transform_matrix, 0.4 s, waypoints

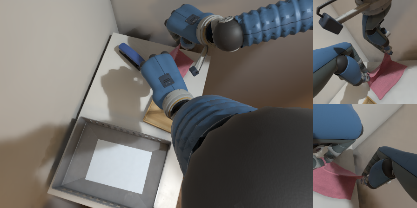R 848 91 100, 16 -22 -96, 97 23 11, 0, tips 26 63 198, 31 88 200, 11 72 101, -18 69 90. L 769 238 102, 41 -4 -91, -91 2 -41, 0, tips 26 -58 199, 31 -83 200, 11 -72 101, -19 -69 90. Camera 469 417 817, 27 -15 -95, -49 -87 0
right matrix: -0.200 0.967 0.159 0.848 0.947 0.233 -0.221 0.091 -0.250 0.107 -0.962 0.100; gripper: 0.000; thumb: 0.026 0.063 0.198; index: 0.031 0.088 0.200; middle: 0.011 0.072 0.101; ring: -0.018 0.069 0.090
left matrix: -0.036 -0.912 0.408 0.769 -0.999 0.020 -0.044 0.238 0.032 -0.409 -0.912 0.102; gripper: 0.000; thumb: 0.026 -0.058 0.199; index: 0.031 -0.083 0.200; middle: 0.011 -0.072 0.101; ring: -0.019 -0.069 0.090

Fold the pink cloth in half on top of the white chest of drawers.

right matrix: -0.200 0.964 0.177 0.851 0.949 0.235 -0.211 0.093 -0.245 0.126 -0.961 0.098; thumb: 0.027 0.073 0.195; index: 0.031 0.079 0.197
left matrix: -0.036 -0.908 0.418 0.771 -0.999 0.019 -0.046 0.239 0.034 -0.419 -0.907 0.100; thumb: 0.027 -0.074 0.194; index: 0.033 -0.069 0.196; ring: -0.019 -0.068 0.091
